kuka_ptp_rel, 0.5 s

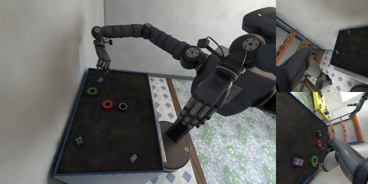R joints 56 95 -63 66 146 -87 -131, 402 -599 117, 46 10 -88, 0 99 11, 38, tips 15 11 124, 15 83 125, 6 44 74, -9 40 66, -21 39 60. L joints 136 8 -96 100 -82 84 -89, 436 -72 319, 0 0 -100, -100 0 0, 96, tips 15 12 123, 21 -106 124, 4 -106 125, -13 -107 122, -28 -104 102. Torso joints 755. Camera 766 -86 632, -58 -35 -73, -66 74 17

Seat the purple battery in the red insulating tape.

R: PTP_REL {A1 -2.93, A2 -4.31, A3 -2.05, A4 -10.94, A5 -1.71, A6 -6.70, A7 -21.59}
R: GRIP(37.2)
